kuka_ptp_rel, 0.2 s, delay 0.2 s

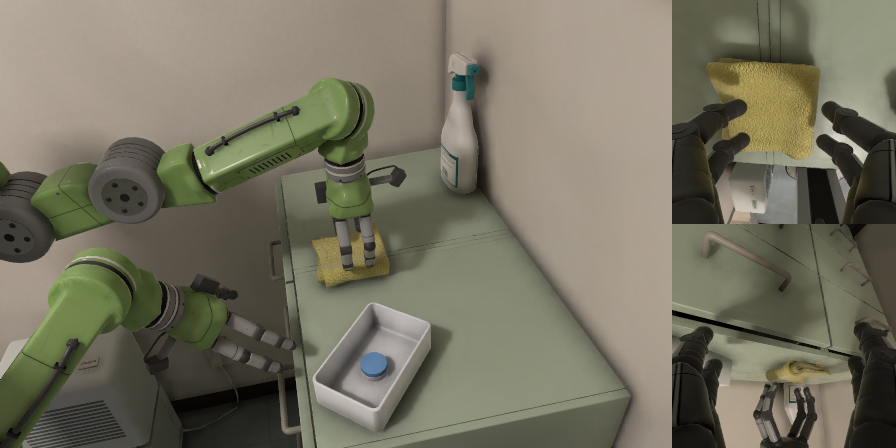R joints -34 -33 69 87 149 100 60, 473 66 0, 53 35 -77, -55 84 0, 126, tips 18 -74 147, 18 74 147, -18 74 147, -18 -74 147. L joints -3 37 51 19 47 -138 143, 654 188 23, 0 9 -100, -2 -100 -9, 69, tips 18 42 146, 18 -42 146, -18 -43 146, -18 42 146. Torso joints 600. Camera 583 -473 556, 6 80 -59, 98 -15 -11

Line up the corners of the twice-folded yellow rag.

L: PTP_REL {A1 0.18, A2 -0.87, A3 0.01, A4 0.48, A5 0.26, A6 0.94, A7 -0.57}
L: GRIP(69.2)
